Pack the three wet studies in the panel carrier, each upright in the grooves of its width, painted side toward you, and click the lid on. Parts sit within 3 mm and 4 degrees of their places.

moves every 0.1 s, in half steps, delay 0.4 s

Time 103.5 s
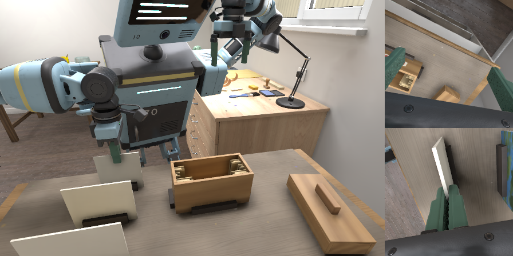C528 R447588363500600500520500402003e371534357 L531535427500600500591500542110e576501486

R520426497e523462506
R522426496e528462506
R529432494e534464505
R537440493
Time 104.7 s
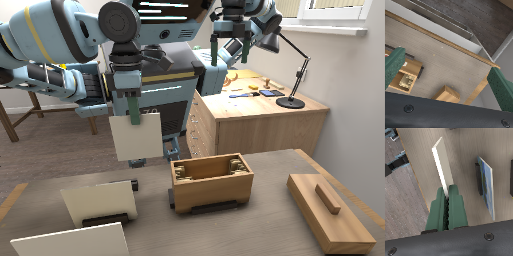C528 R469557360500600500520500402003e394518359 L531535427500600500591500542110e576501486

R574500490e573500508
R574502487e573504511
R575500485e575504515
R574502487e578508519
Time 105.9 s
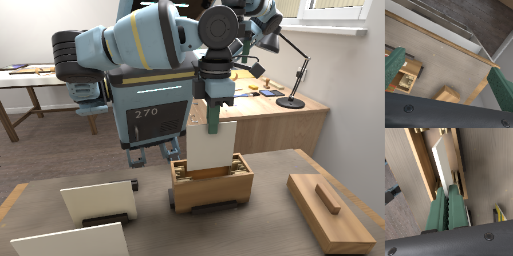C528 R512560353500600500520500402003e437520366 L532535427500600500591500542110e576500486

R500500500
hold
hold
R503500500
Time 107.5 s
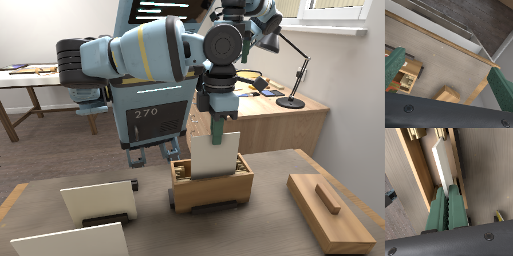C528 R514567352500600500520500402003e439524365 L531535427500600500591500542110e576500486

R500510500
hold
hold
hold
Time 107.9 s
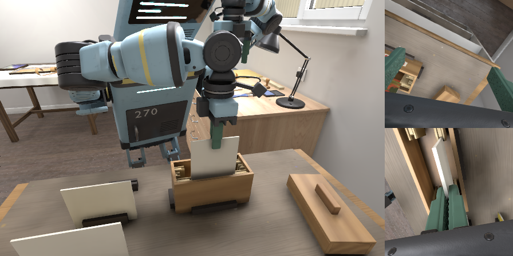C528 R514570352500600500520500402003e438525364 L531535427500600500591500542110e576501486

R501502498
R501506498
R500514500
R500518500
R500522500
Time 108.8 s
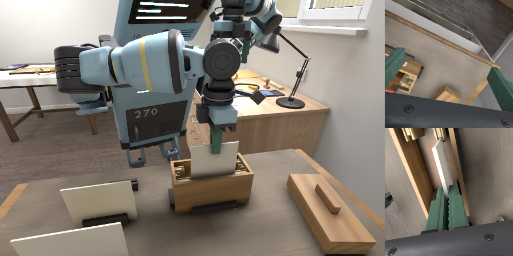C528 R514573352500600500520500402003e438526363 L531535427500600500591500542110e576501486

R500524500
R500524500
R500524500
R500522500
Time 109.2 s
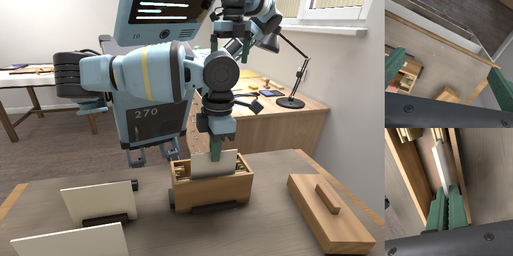C528 R514579352500600500520500402003e437529362 L531535427500600500591500542110e576501486

R501518498
R501512498
R500508497
hold
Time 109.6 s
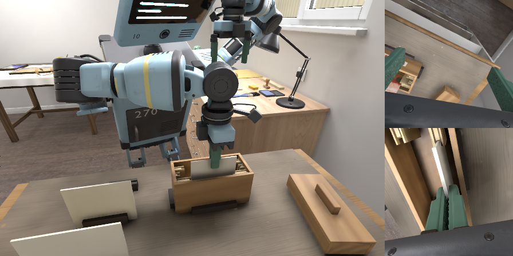C528 R514585352500600500520500402003e437532361 L531535427500600500591500542110e576501486

hold
hold
R500500500500500500514
R500500500500500500511
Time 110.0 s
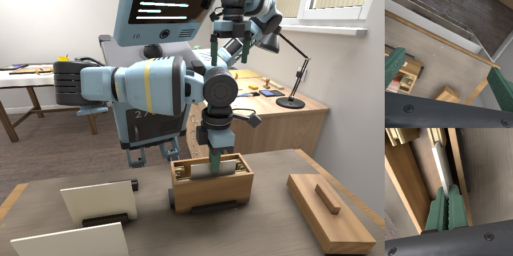C528 R514587352500600500520500402003e437533360 L531535427500600500591500542110e576500486

hold
hold
R500500500
hold
hold
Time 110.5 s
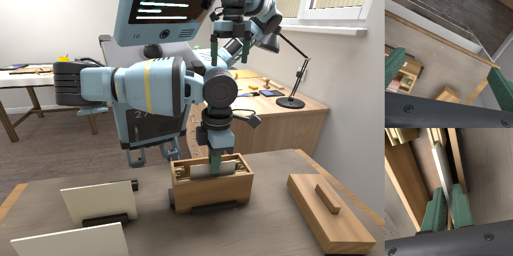C528 R514587352500600500520500402014e437533360 L531535427500600500591500542110e576501486

R500492500
R500482500
R500470503
R499464504
R499468502
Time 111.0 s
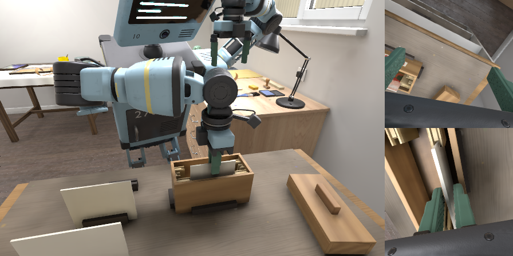C528 R514586352500600500520500402014e437533360 L531535427500600500591500542110e576501486

R500480500
R500492500
R500498500
hold
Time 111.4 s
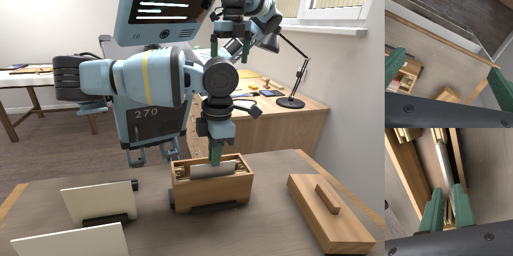C528 R514580352500600500520500402014e437530361 L531535427500600500591500542110e576500486

hold
R494492495
R484484491
R470478483e472482494
R456478473500500500503
R439486461
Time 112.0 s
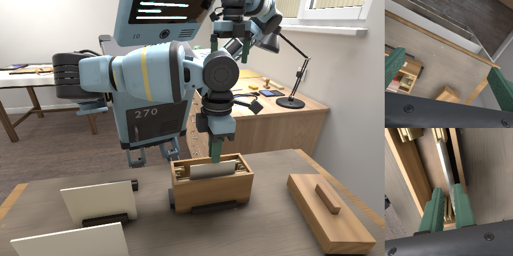C528 R513578352500600500520500402014e437529362 L531535427500600500591500542110e576501486

R428496453500500500505
R423502446
R421502445500500500503
R420502447
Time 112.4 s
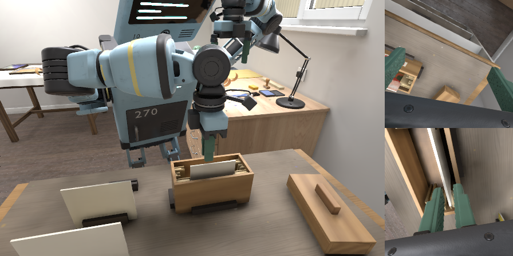C528 R507574348500600500520500402014e432526360 L531535427500600500591500542110e576501486

R422498448
R423498449e437500494
R423498449500500500505
R423498449
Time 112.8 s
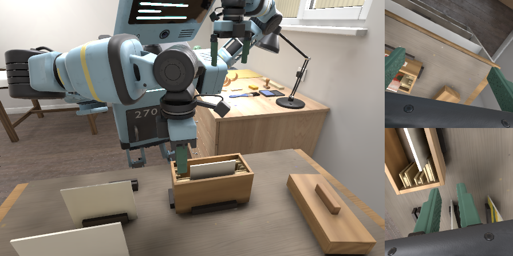C528 R489574336500600500520500402022e413528354 L531535427500600500591500542110e576501486

R423500449499502502503
R420500450
R419500451
R418502450
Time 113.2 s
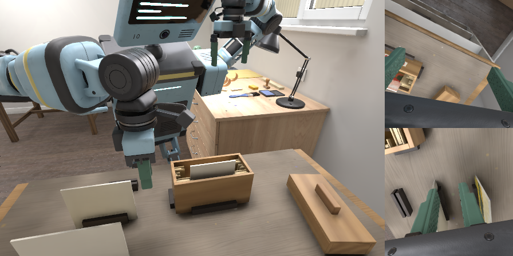C528 R475574327501600500520500402027e403528353 L531535427500600500591500542110e576501486

R422506451
R441514459e470506503
R463524473
R483524485
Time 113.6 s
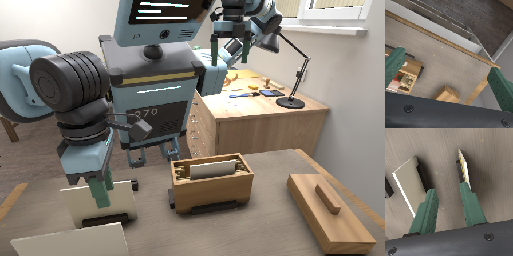C528 R455574314500600500519500402030e388531353 L531535427500600500591500542110e576501486

R494520495
R500510500
hold
hold
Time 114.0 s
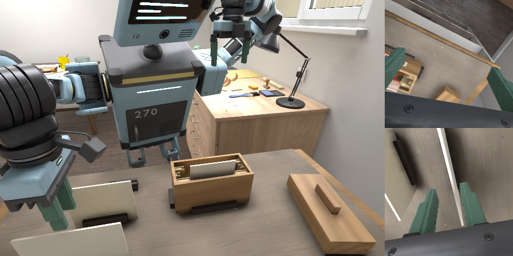C528 R444578307500600500519500402030e383533354 L531535427500600500591500542110e576501486

R502506501500500500497
R502514501500500500493
R501524498
R502532497500498500496
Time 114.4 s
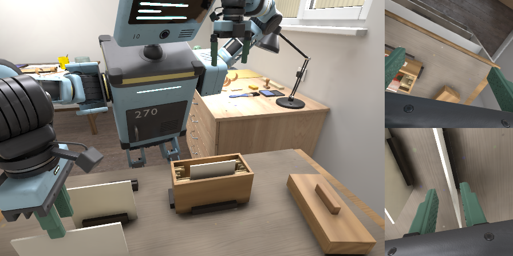C528 R444579307500600500519500402030e383534353 L531535427500600500591500542110e576501486

R502534497
R503530500
R502520501
R503512502
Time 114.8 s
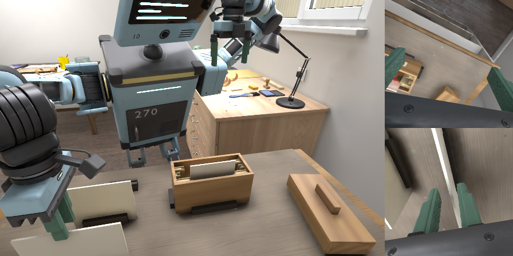C528 R444583306500600500519500402019e383535353 L531535427500600500591500542110e576501486

R502506501
hold
hold
R500500500502500501481
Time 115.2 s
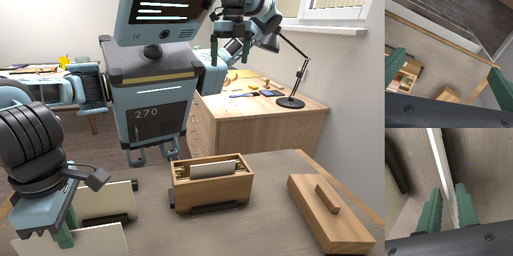C528 R445589306500600500520500402019e383538352 L531535427500600500591500542110e576501486

hold
hold
hold
hold
hold
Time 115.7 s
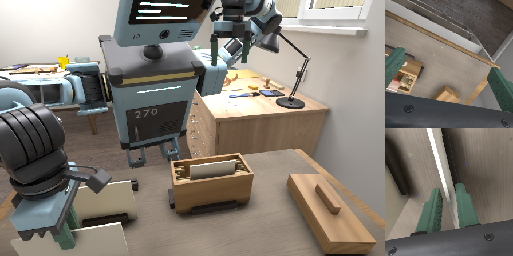C528 R445589306500600500520500402018e383538352 L531535427500600500591500542110e576501486

R500490500
R502478501
R502462501
R502450504
R505438506
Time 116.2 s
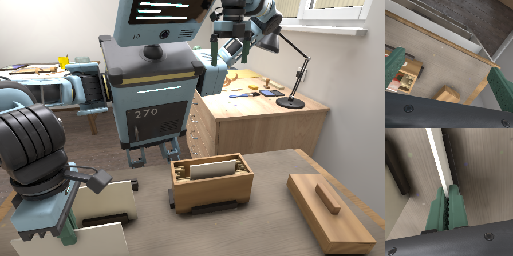C528 R445589306499600500520500402003e383538352 L531535427500600500591500542110e576501486

R510432507
R519428509
R526430512e530462510
R531432515
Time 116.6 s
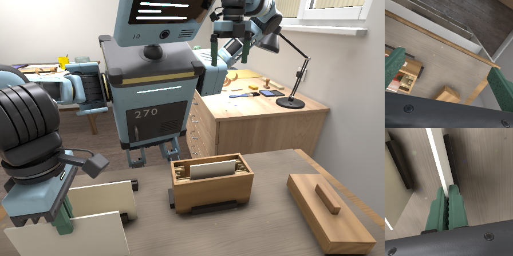C528 R445579307500600500520500402003e385534353 L531535427500600500591500542110e576501486

R534434517
R538436520
R541442522
R547456531
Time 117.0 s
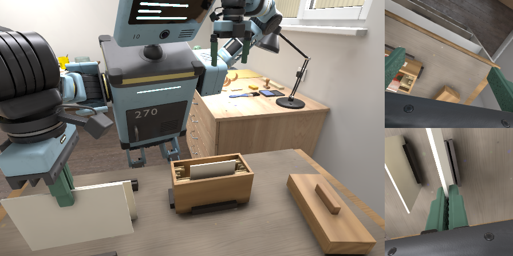C528 R450564310500600500520500402003e391527355 L531535427500600500591500542110e576501486

R551474539
R556488546
R559496548
R560498551
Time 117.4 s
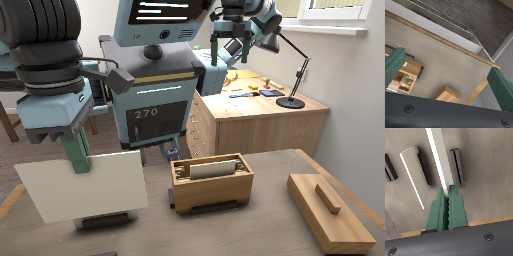C528 R458552314500600500520500402003e398522356 L531535427500600500591500542110e576501486

R558498552e529486511
R558498552
R557498551
R558502552
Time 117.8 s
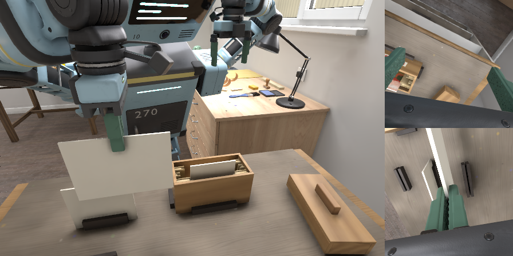C528 R470550324499600500520500402003e405519358 L531535427500600500591500542110e576501486

R558500552
R557498551
R556496548
R556498548
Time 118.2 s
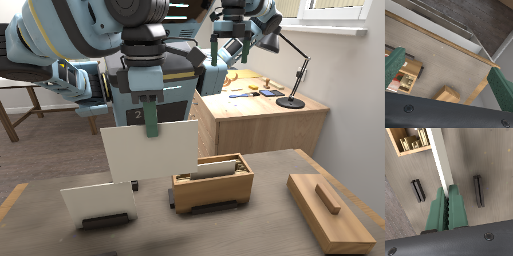C528 R482550335499600500520500402003e412517360 L531535427500600500591500542110e576501486

R557502551
R557504551500500497500
R558508547e547492524
R555522537e548502520
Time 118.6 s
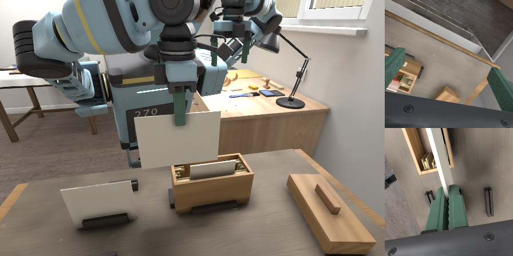C528 R496549347499600500520500402003e424515363 L531535427500600500591500542110e576501486

R548538525
R531550512
R510546503
R501534498
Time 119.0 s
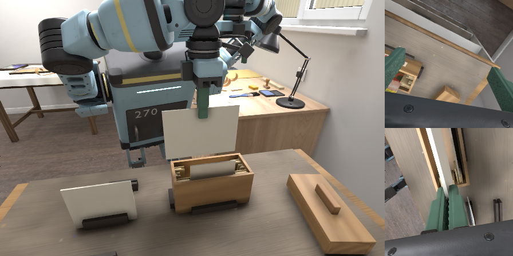C528 R508552357500600500520500402003e434515368 L531535427500600500591500542110e576501486

R500520497
hold
R500502500
hold
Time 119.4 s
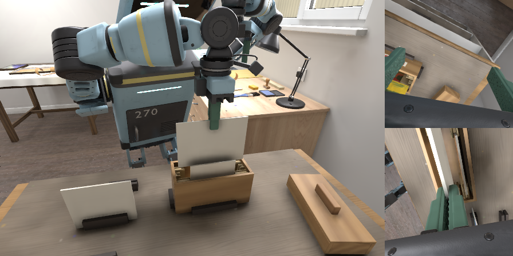C528 R513560358500600500520500402003e437518367 L531535427500600500591500542110e576501486

hold
R498502499
R500504497
R500508497
R500508500
R498510499
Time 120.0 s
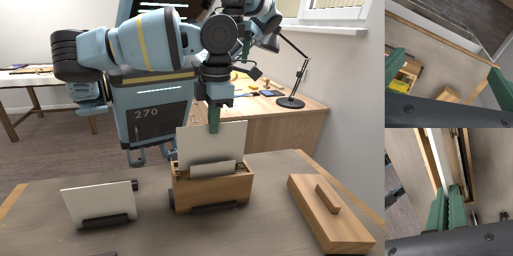C528 R513562358501600500520500402003e437520366 L531535427500600500591500542110e576501486

R498510499
R498510499
R498510499
R499512502
